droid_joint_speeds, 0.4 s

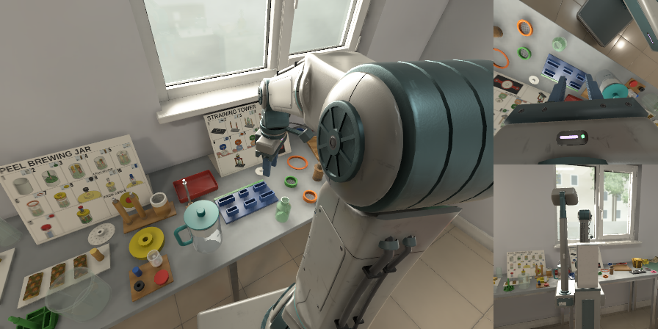R joints 63 0 56 115 -1 65 -55, 428 -45 316, -1 -1 -100, -75 66 0, 38. Torso joints 500. Base. Head -14 42. Camera 4 130 742, 72 -18 -67, -24 -97 0

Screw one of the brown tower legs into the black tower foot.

[-0.88, 0.74, 0.09, -0.42, -0.69, 0.08, 0.64, 0.65, 0.000, 0.000, 0.000, 0.000, 0.00, 0.00]
